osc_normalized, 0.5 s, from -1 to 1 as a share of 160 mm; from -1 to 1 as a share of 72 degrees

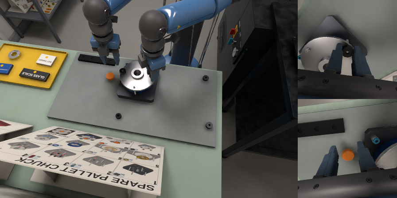R 442 -251 79, 0 0 -100, -18 98 0, 41. L 475 -67 99, 0 0 -100, 76 65 0, 23. Base. Camera 853 40 659, -44 -14 -89, -29 96 -1

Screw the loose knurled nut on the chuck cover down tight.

[0.000, 0.000, 0.000, 0.000, 0.000, 0.000, 0.13, -0.002, 0.001, 0.000, -0.001, 0.000, -0.270, 0.33, 0.000, 0.000, 0.000]
